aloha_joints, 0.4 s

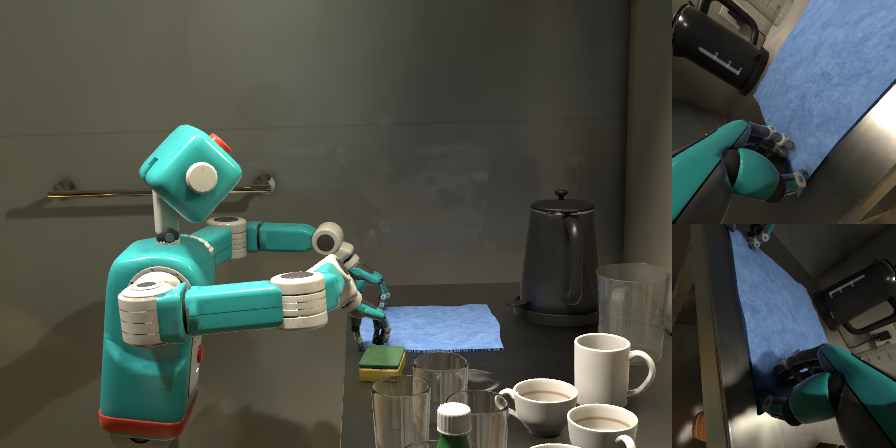R joints 100 -1 -95 86 -123 63 -117, 371 137 12, 4 3 -100, 83 56 5, 21, tips 10 15 82, 14 46 83, 3 46 83, -8 46 80, -18 47 72. L joints 86 86 -81 93 87 -48 4, 379 356 12, 5 -1 -100, -100 6 -5, 21, tips 10 -15 82, 14 -46 83, 3 -45 83, -9 -45 80, -18 -46 72. Torso joints 258. Camera 377 -1461 564, -4 98 -21, 100 3 -3
[1.508, 1.509, -1.409, 1.620, 1.516, -0.837, 0.065, 0.33, 0.010, -0.015, 0.082, 0.014, -0.046, 0.083, 0.003, -0.045, 0.083, -0.009, -0.045, 0.080, -0.018, -0.046, 0.072, 1.745, -0.024, -1.664, 1.500, -2.138, 1.097, -2.034, 0.33, 0.010, 0.015, 0.082, 0.014, 0.046, 0.083, 0.003, 0.046, 0.083, -0.008, 0.046, 0.080, -0.018, 0.047, 0.072, 0.258]

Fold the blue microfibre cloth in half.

[1.502, 1.484, -1.413, 1.590, 1.516, -0.828, 0.059, 0.15, 0.010, -0.020, 0.082, 0.014, -0.037, 0.083, 0.003, -0.038, 0.082, -0.009, -0.038, 0.080, -0.018, -0.040, 0.072, 1.694, -0.038, -1.622, 1.462, -2.174, 1.119, -2.078, 0.14, 0.010, 0.021, 0.082, 0.014, 0.038, 0.083, 0.003, 0.038, 0.083, -0.008, 0.038, 0.080, -0.019, 0.038, 0.072, 0.258]
